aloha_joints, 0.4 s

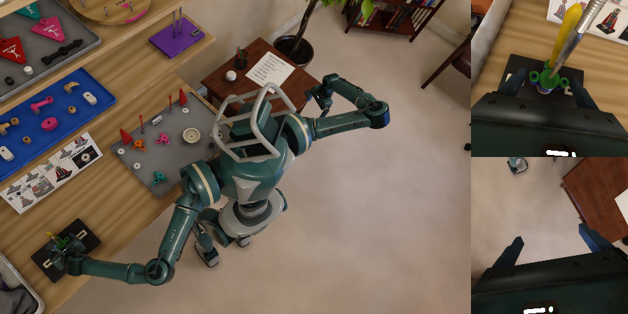R joints 44 137 -68 126 111 -62 90, 169 -517 226, 0 0 -100, 99 -17 0, 110. L joints 113 133 -119 80 -68 40 -52, 195 733 96, 69 19 -70, 27 -96 0, 87. Torso joints 372. Base. Camera -331 508 1553, 31 -36 -88, -54 -83 15
[1.976, 2.329, -2.083, 1.398, -1.188, 0.704, -0.911, 0.79, 0.762, 2.396, -1.180, 2.198, 1.940, -1.083, 1.570, 1.00, 0.372, 0.000, 0.000, 0.000]

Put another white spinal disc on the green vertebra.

[1.820, 2.432, -1.982, 1.608, -1.252, 0.710, -0.776, 0.79, 0.761, 2.394, -1.183, 2.197, 1.938, -1.080, 1.571, 1.00, 0.373, 0.000, 0.000, 0.000]
